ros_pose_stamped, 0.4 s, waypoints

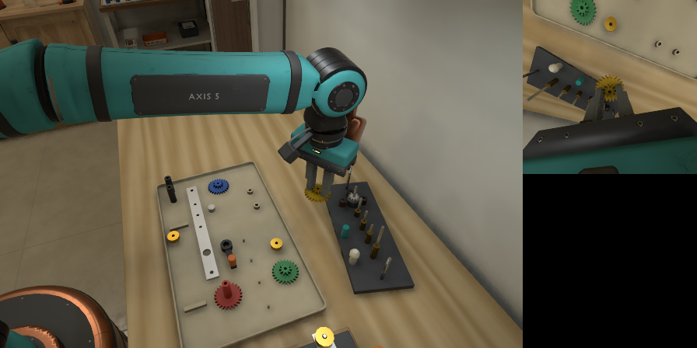R 848 73 910, -1 0 -100, -67 74 1, 22. Camera 673 -363 1381, 10 72 -69, 98 -18 -4
pose: {position: {x: 0.8480, y: 0.0726, z: 0.9095}, orientation: {x: 0.358, y: -0.934, z: -0.002, w: 0.003}}
gripper: {position: 0.0216}

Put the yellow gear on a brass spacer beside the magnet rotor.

pose: {position: {x: 0.9347, y: 0.0606, z: 0.8971}, orientation: {x: 0.434, y: -0.901, z: 0.001, w: 0.004}}
gripper: {position: 0.0000}
